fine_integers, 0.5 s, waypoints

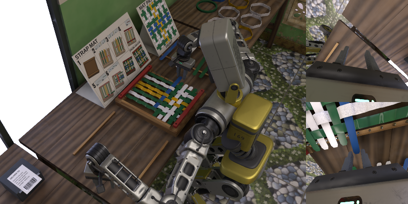R 355 -168 52, 0 1 -100, 100 3 0, 24. L 257 537 107, 0 -1 -100, 88 48 0, 50. Base. Camera -202 878 1206, 38 -53 -76, -82 -58 0
35454,-16818,5246,-21808,-22564,-58,2437,25681,53739,10652,15963,27040,-79,4972,0,0,0

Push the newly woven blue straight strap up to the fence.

35552,-18266,5159,-21813,-22563,-39,2437,25684,53746,10645,15962,27042,-78,4972,1,1,-2
